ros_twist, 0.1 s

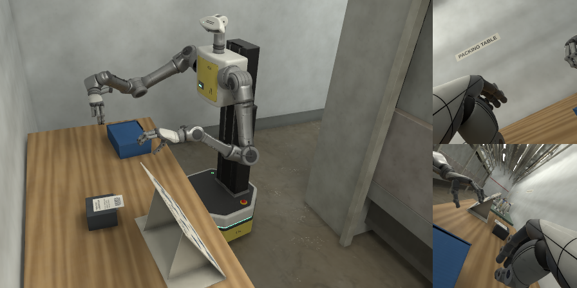R 727 -37 163, 11 41 -91, 23 88 42, 7, tips 17 39 134, 25 62 135, 7 62 135, -11 44 72. L 607 269 145, 71 -27 -65, -67 4 -74, 86, tips 10 0 134, 25 -102 135, 6 -102 135, -11 -103 131. Base. Camera 1156 1636 1009, -49 -71 -50, -84 54 5

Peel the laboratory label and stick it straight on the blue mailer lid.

right_twist: {linear: {x: 0.000, y: 0.000, z: 0.000}, angular: {x: 0.00, y: 0.00, z: 0.00}}
right_gripper: {position: 0.008}
right_thumb: {thumb_x: 0.000, thumb_y: 0.000, thumb_z: 0.000}
right_index: {index_x: 0.000, index_y: 0.000, index_z: 0.000}
right_middle: {middle_x: 0.000, middle_y: 0.000, middle_z: 0.000}
right_ring: {ring_x: 0.000, ring_y: 0.000, ring_z: 0.000}
left_twist: {linear: {x: 0.059, y: 0.125, z: 0.001}, angular: {x: 0.17, y: -0.32, z: 0.38}}
left_gripper: {position: 0.086}
left_thumb: {thumb_x: 0.000, thumb_y: 0.000, thumb_z: 0.000}
left_index: {index_x: 0.000, index_y: 0.000, index_z: 0.000}
left_middle: {middle_x: 0.000, middle_y: 0.000, middle_z: 0.000}
left_ring: {ring_x: 0.000, ring_y: 0.000, ring_z: 0.000}
cmd_vel: {linear: {x: 0.000, y: 0.000}, angular: {z: 0.00}}
